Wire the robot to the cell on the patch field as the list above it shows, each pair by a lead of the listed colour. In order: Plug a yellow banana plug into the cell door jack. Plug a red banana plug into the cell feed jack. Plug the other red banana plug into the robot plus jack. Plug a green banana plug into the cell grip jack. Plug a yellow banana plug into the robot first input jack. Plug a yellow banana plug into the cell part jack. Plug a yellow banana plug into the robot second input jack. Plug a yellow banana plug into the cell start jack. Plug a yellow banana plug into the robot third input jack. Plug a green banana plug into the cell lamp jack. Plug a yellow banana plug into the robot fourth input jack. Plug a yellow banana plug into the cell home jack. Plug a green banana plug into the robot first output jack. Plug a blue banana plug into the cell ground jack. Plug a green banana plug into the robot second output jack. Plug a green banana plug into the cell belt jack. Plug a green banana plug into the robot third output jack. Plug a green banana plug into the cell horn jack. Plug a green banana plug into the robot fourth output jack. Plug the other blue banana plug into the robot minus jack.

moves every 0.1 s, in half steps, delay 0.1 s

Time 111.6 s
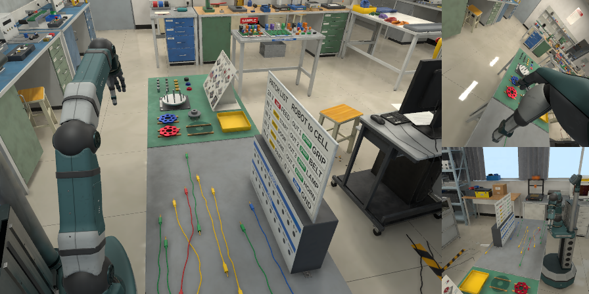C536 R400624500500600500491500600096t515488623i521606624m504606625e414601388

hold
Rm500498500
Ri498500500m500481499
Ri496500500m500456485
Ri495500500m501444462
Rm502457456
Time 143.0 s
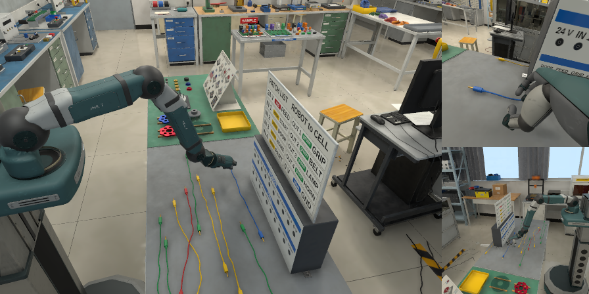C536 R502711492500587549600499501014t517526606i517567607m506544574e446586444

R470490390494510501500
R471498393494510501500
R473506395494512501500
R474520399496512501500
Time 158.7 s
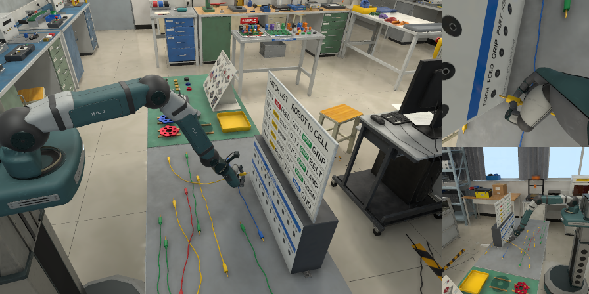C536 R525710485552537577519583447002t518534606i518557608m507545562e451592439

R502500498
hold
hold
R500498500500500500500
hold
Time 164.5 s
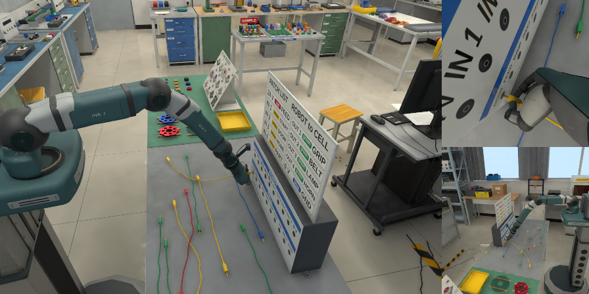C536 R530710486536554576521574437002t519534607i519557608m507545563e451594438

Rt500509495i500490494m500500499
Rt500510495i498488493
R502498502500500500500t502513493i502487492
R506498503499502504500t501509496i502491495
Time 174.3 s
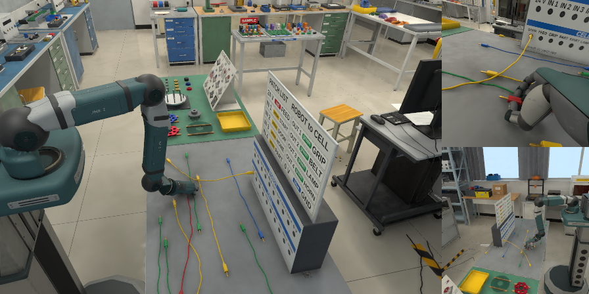C536 R464727472498587550600500505002t518533606i519558608m507543574e445596448

R498506498528520500500t501509496i502491495m500500497
R496506497532522501500t501510496i502490495m500500497
R498508498530518500500m500500497
R498506500518512499500i501489495m500500497
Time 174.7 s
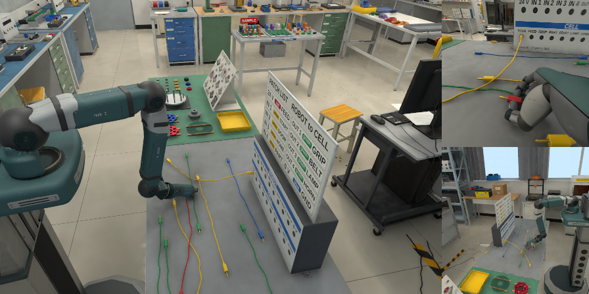C536 R464727473506575566600500492001t518534606i520557607m506544571e445603448

Rt501510495m500500497
Rm500500497
R498506500502502502500
R498504500t500511495m500500497
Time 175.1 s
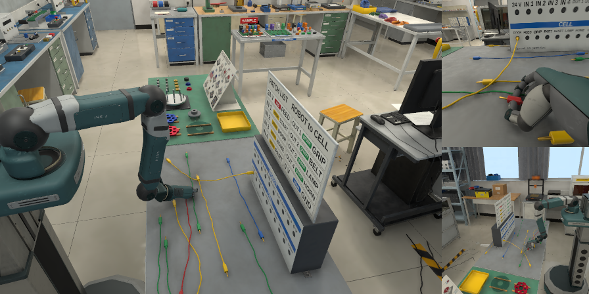C536 R464727473507573568599500490002t519534606i521557608m506544569e445604448

R498500498
R498484498506504503500
R498464500511508506500i500489494m500500497
R498446500515512506500t501510495i500490494
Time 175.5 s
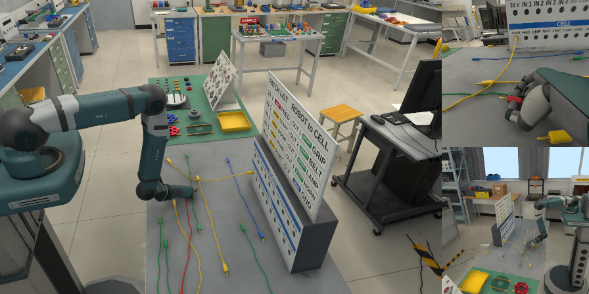C536 R464723473508571570599502487001t518534606i520557608m506544566e445601448

R498440498517512507500t500506497i499493496m500500497
R498450498513510506500t501505498i501494497m500501498
R498466498512508504500t501507497i501493496
R498482500t500506497i501494497
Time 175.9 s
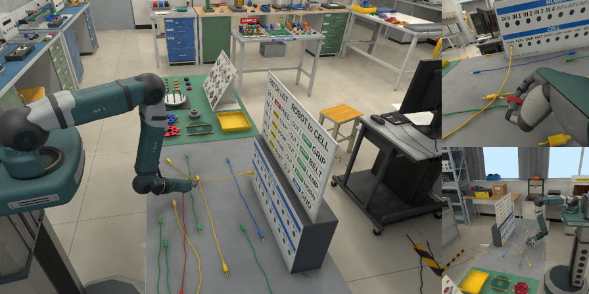C536 R464713472510564576598508480002t518534607i519557608m506545563e445593448

hold
hold
hold
R498476502511508508500
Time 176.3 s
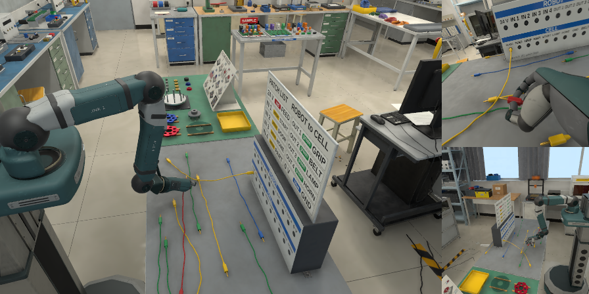C536 R463712472511563577598508480002t517534607i518557609m506545563e445593448

R497448506524518518500
R497426508535524523500
R499416508539528526500
R497412508540528528500t501507497i501493496
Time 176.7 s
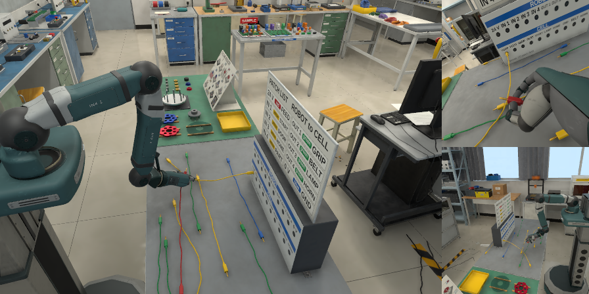C536 R463698474515548587591527469002t517534607i518557609m506545563e443582448

R497408508540528528500t501508496i501492495
R495402507540528530500t501509496i502491495
R497392508538526530500t501510495i502490494
R504378513536524530500t501511494i502489493
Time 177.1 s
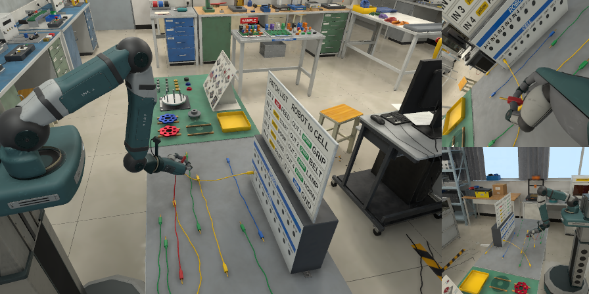C536 R463677476525527593575555464002t517534607i518557609m506545563e436563445

R511370520532522529500t502512494
R521366523526520526500
R523370524521518523500
R519368521519516521500
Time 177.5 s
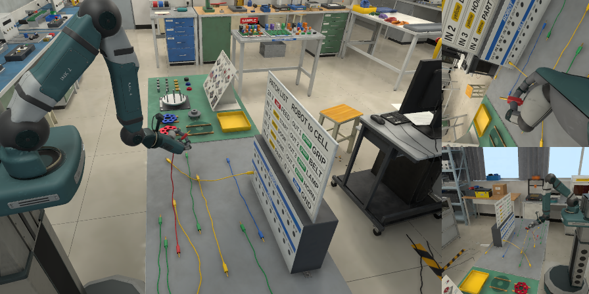C536 R467650480536514592558574466002t517534607i518557608m506545563e420536434

R512366518517516521500
R504366511517516523500
R501366506517516523500
R492366501517516521500
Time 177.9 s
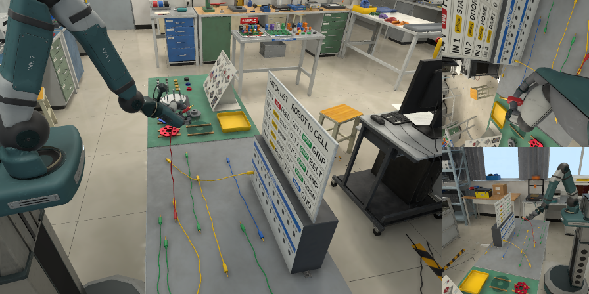C536 R469623482545509589541586470002t518534607i518557609m506545563e397519415

R482370499517514519500
R468384511516506513500
R457408530516496502500
R458464552512486490500
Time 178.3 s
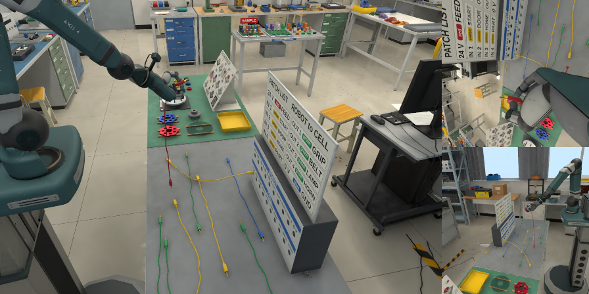C536 R463599484549503587532592479002t518534607i518557609m506545563e378515399

R464520565507478481500
R470554564505478481500
R476562553504484486500
R489564523503494494500
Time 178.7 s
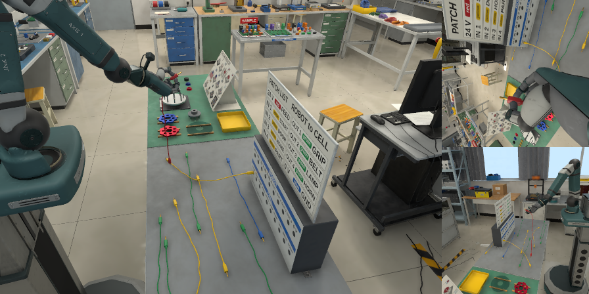C536 R457605496537494593545589488002t518534607i518557609m506545563e386516409

R508562489500504502500
R531548454496516514500t501510495i502490494
R545530430495526521500t500507497i501493496
R553518417494530525500t500506497
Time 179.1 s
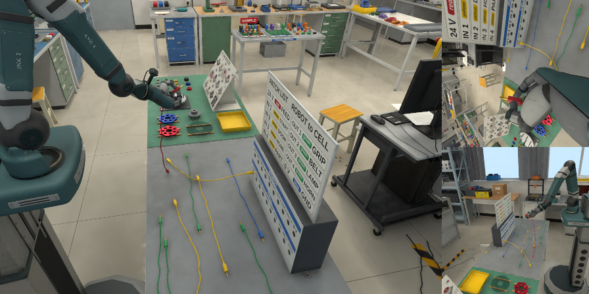C536 R462615489545499589537591483002t517534607i518557609m506545563e391517413

R557520413494532525500t501507497i502492496
R561524412494534525500t501508496i502491495
R562530410495534521500t501510495i502490494
R557548413492524511500t501511495
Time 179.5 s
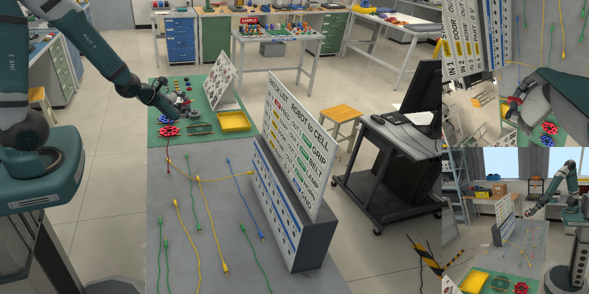C536 R474620471563511577516595474002t517534606i519557609m506545563e392517409

R555570417486514500500t501512494i502489493
R553594425481504489500
R553608431478498483500
R549614441476494482500
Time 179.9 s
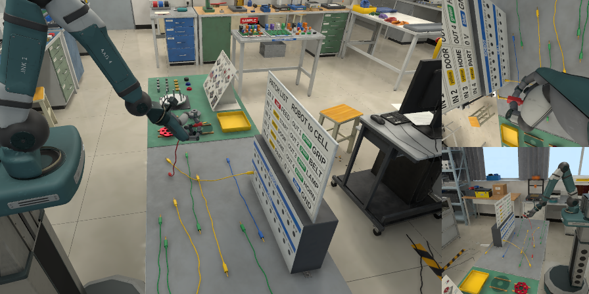C536 R484638457567516572519591462002t517534606i521557609m506545563e410524416

R548612450476492484500
R550612475479490491500
R553614500481490495500
R553614524486488502500
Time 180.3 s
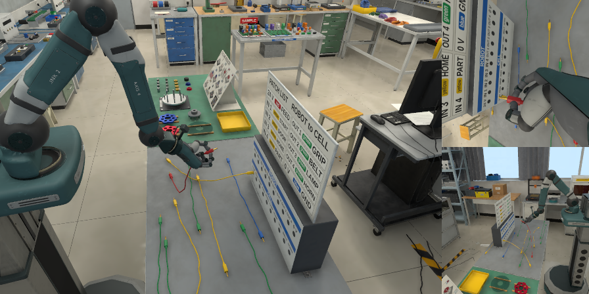C536 R494661452564522574529582451002t517535606i521557609m506545563e433541422

R551614538487488506500
R548612543489490508500
R546612543489490508500
R550608546489490508500
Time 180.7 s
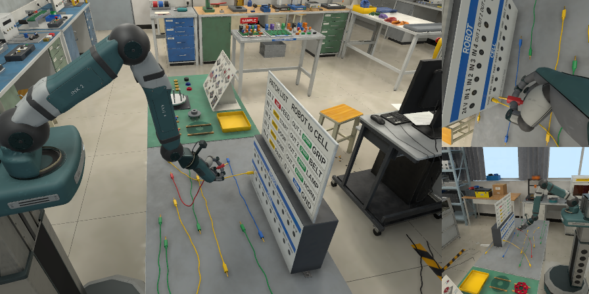C536 R503684461557530577529580447002t517535606i521557609m506545563e445561429

R554602546489490508500
R561590541491492509500
R565576536493496507500t502511494
R571556527
